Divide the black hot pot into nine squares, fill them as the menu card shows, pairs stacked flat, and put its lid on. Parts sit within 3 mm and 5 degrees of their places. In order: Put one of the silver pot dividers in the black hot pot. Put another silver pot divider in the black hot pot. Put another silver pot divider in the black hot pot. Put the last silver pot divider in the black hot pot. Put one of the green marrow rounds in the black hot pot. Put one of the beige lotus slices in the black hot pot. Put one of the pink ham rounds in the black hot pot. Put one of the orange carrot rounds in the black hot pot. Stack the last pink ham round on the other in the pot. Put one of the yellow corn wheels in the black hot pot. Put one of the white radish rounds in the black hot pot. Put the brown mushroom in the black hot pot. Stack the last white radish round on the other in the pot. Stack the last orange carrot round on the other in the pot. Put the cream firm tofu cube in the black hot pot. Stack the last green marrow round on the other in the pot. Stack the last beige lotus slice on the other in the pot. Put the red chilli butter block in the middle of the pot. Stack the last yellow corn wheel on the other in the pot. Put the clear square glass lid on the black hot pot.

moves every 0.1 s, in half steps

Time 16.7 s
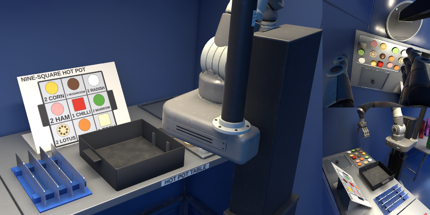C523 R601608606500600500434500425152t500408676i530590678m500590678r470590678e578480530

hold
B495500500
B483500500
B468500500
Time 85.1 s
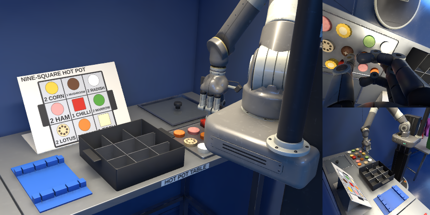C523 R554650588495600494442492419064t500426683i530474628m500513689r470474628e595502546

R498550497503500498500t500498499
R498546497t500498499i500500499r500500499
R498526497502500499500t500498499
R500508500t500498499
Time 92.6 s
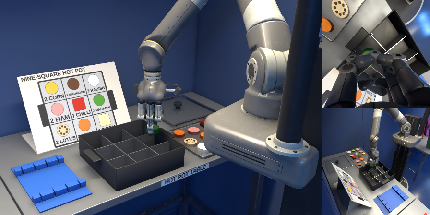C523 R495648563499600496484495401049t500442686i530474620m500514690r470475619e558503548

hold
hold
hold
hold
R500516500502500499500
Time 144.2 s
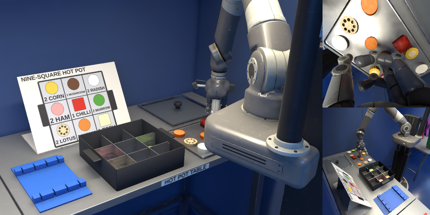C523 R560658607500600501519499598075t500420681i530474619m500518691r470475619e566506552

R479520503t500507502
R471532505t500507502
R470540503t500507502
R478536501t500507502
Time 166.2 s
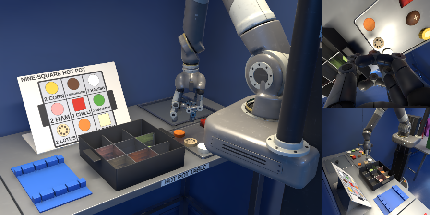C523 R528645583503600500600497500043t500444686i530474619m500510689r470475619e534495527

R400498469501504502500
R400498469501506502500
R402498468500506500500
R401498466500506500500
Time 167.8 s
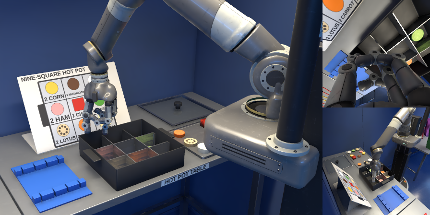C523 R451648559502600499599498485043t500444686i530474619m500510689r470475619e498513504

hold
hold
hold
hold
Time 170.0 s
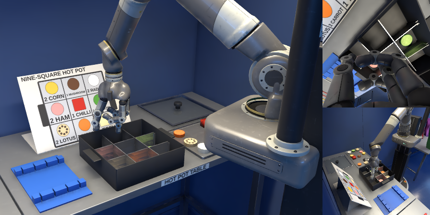C523 R465648562501600500599499487059t500427683i530474619m500510689r470475619e504507507

R604500526499496498500t500497499
R603500527499496498500t500497499
R600500526500496500500t500497499
R604498526502496499500t500497499
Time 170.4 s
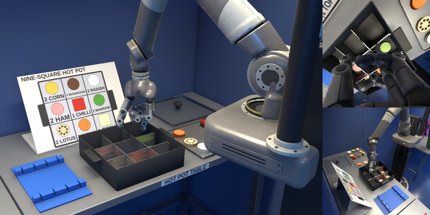C523 R488648568501600499600499490063t500424681i530474619m500510689r470475619e514501514

R608496529501496497500t500497499
R606498530499496498500t500497499e553480537
R603500529499496498500t500497499e555484540
R603500529500496500500t500497499e552486535
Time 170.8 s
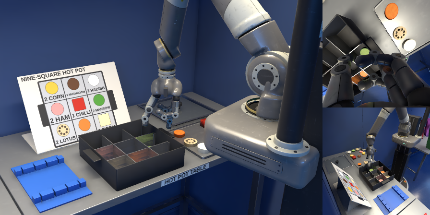C523 R509648574501600500600499493065t500421681i530474619m500510689r470475619e526496522

R604498526500496500500t500497499e551488533
R604498526499496498500t500497499e553490532
R603498529499496498500t500497499
R603500527502496499500t500497499
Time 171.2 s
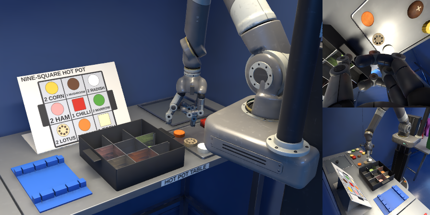C523 R535647580502600499600498497069t500418680i530474619m500510689r470475619e538494529

R603500525502496499500t500497499
R603500525500496500500t500497499
R601500528500496500500t500497499
R602500530499496498500t500497499
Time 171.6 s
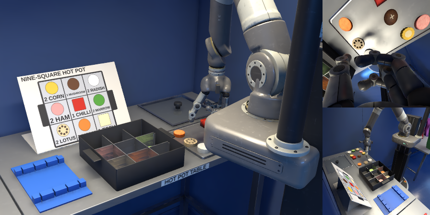C523 R557647586501600500600499500072t500415679i530474619m500510689r470475619e550493536

R601498528499496498500t500497499
R603500525500496500500t500497499
R603506525502496499500t500497499
R596524524502496499500t500497499
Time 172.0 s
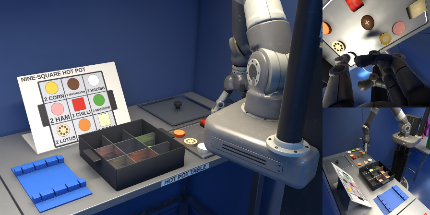C523 R580648592502600500600498504075t500412678i530474619m500510689r470475619e563495541

R582540523502496499500t500497499
R551546513499496498500t500497499
R520540507
R502524503502498499500t500498499
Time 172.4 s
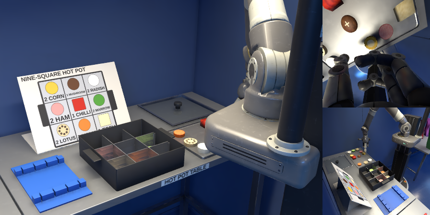C523 R592657595502600499600498506078t500409677i530474619m500510689r470475619e570503550

Rt500498499
R501500497t500498499
Rt500498499
hold
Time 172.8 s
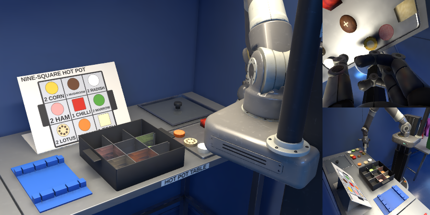C523 R592658595502600500600498507080t500407676i530474619m500510689r470475619e571503550

hold
hold
Rt500502501
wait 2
Rt500503501
Rt500503501
Rt500503501
Rt500503501
Rt500503501
Rt500503501
Rt500503501
R499502503t500504502
R501510511t500504502
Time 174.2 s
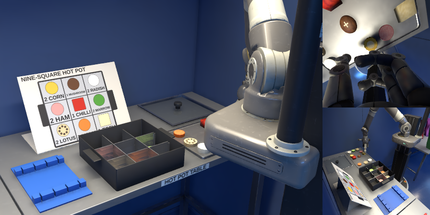C523 R592658595502600500600498507073t500415678i530474619m500511689r470475619e571503550

R503520521t500504502
R506532531501500502500t500505502
R507538533t500505502
R505534525t500505502
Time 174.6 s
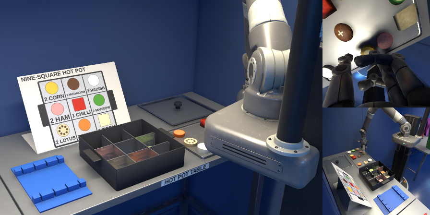C523 R594666602502600500600498507067t500420681i530474619m500511689r470475619e572510556

R501528513t500505502
R498524505500500500500t500505501
R500520500t500505501
R500512500t500505501
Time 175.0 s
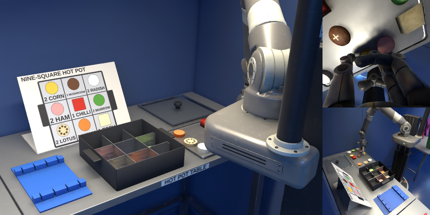C523 R593671603501600499600499507061t500426682i530474619m500511689r470475619e573515559

Rt500505501
hold
Rt500504501
Rt500503501
Rt500503501
Rt500503501
Rt500504501
hold
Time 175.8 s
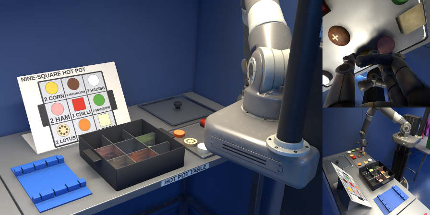C523 R593671603501600500600499507054t500434685i530474619m500511689r470475619e573515559

Rt500504501
Rt500504501
hold
Rt500504501
Rt500504501
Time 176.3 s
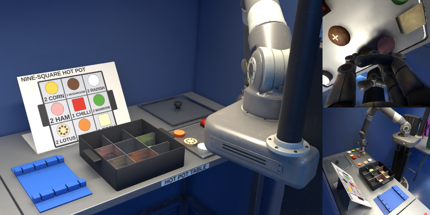C523 R593671603501600500600499507049t500438686i530474619m500511689r470475619e573515559

hold
Rt500504501
Rt500504501
hold
Rt500503500
Rm500502500
Rm500501500
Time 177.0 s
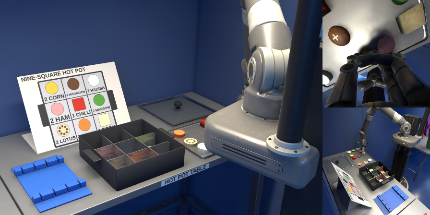C523 R593671603501600500600499507047t500442686i530474619m500512690r470475619e573515559

hold
Rm500503501
hold
hold
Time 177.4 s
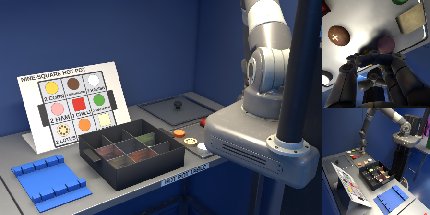C523 R593671603502600500600499507048t500442686i530474619m500514690r470475619e573515559

R500480500e508484489
R500458500t500502500e504468479
R501436497e494456469
R495420496500502500500e484446459
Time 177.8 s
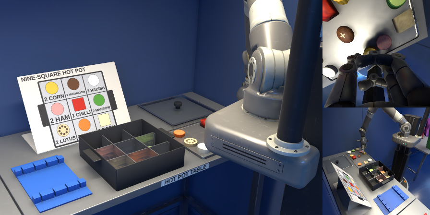C523 R593660603501600500600499507047t500444686i530474619m500515690r470475619e573509555

R481410495500504500500
R459414489498504501500
R434444480498504501500
R409474473498506501500
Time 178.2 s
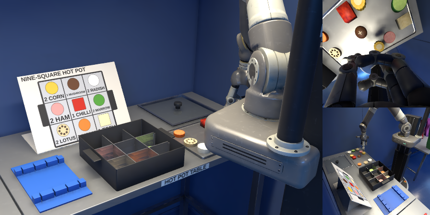C523 R582645599501600500600499503046t500445686i530474619m500515690r470475619e566497544

R398494470
R396498469499504498500
R397500468499504498500
R399500467500504500500
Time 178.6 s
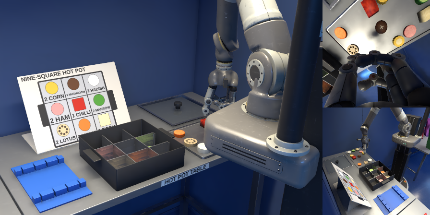C523 R560645593502600500600498500047t500445686i530474619m500515690r470475619e553494538

R399500467
R400500465498504501500
R398500466498504501500
R398500466500504500500
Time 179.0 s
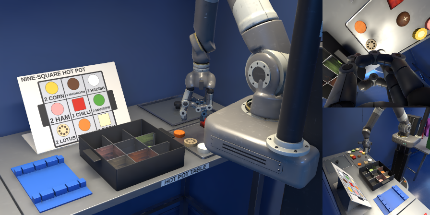C523 R537645585501600500600499497047t500445686i530474619m500515690r470475619e541494531

R398502466500504500500
R401506466e458506473
R399504467499504503500
R397498468
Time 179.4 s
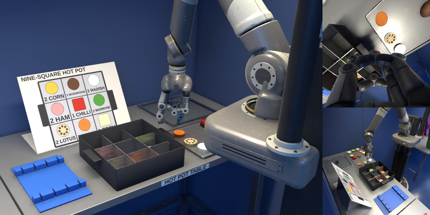C523 R515645578501600500600499494047t500445686i530474619m500515690r470475619e530495524

R396498469500504500500
R396500469500504500500
R396498469500504500500
R397494471
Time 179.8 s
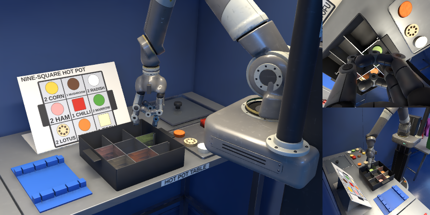C523 R492645572501600500600499491047t500445686i530474619m500515690r470475619e519498516

R400496469501504502500
R400498469501504502500
R399498467500504500500
R396500467
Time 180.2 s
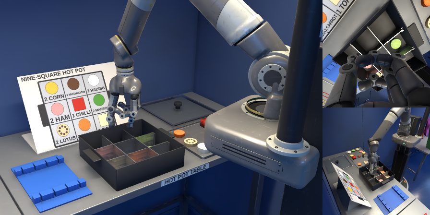C523 R469644565502600500599498488047t500445686i530474619m500515690r470475619e509503509

R395502465499504503500
R404506469499504503500
R431516479e471532493
R462524489501502502500e480526502
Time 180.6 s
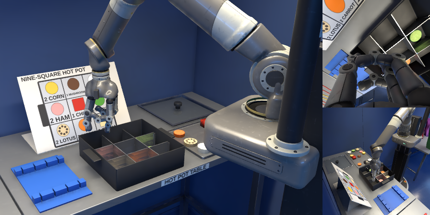C523 R451647559501600500599499486047t500445686i530474619m500515690r470475619e500511504

R485518497e490514503
hold
hold
hold
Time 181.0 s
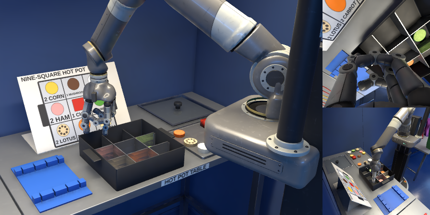C523 R450648559501600500599499485047t500445686i530474619m500515690r470475619e499513504

hold
Rt500496500
hold
Rt500496500
Rt500496499
Rt500496499
Rt500496499
Rt500496499
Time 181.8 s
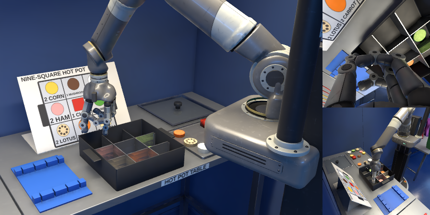C523 R450648559500600500599500485054t500437685i530474619m500515690r470475619e499512504

Rt500496499
Rt500496499
Rt500496499
Rt500496499
Rt500496499
R502498499
R509488495500494500500t500497499
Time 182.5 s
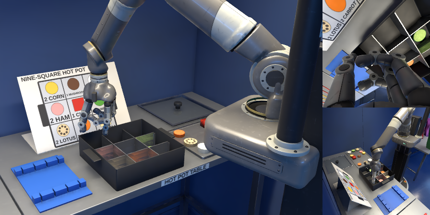C523 R450648559500600500599500485060t500431684i530474619m500515690r470475619e499512504

R520474491500486500500t500497499
R538454486500478500500t500497499
R551440481500470500500t500497499
R556432478499466498500t500497499
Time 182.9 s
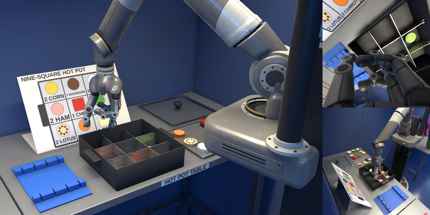C523 R456641556500600500600500498063t500428683i530474619m500515690r470475619e507502502

R556428478499464498500t500497499
R555430476499464498500t500497499
R554434474499464498500t500497499
R553434475499466498500t500497499
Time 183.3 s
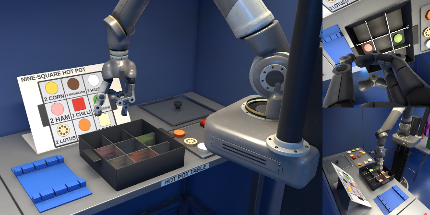C523 R468626551500600501597500525066t500425682i530474619m500515690r470475619e522488498

R553432477499466498500t500497499
R554432479499464498500t500497499
R555436480499466498500t500497499
R542450485499474498500t500497499
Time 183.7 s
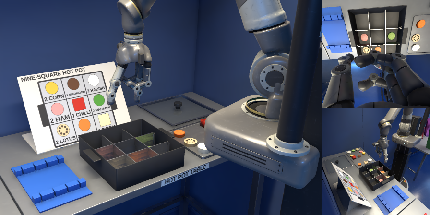C523 R481609545499600501585501553070t500422681i530474619m500515690r470475619e539478493

R526468490498484497500t500497499
R511486496498492497500t500497499
R503496498t500497499
Rt500497499
